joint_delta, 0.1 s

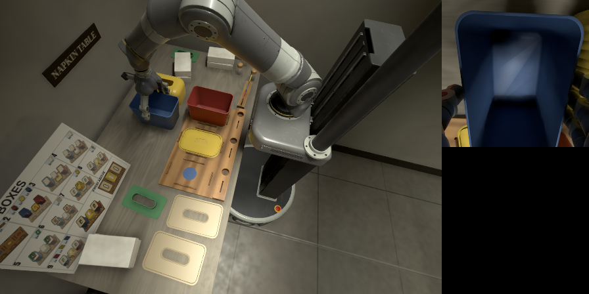R joints -35 46 -42 102 25 56 48, 611 29 115, 0 0 -100, 1 -100 0, 138, tips 0 -82 176, 30 79 178, 0 79 178, -30 79 178. Torso joints 778. Base. Camera 204 553 836, 7 -48 -88, -96 -26 7

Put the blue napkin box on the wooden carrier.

R502503504505510487498501t500500500i500500500m500500500r500500500 B500500500
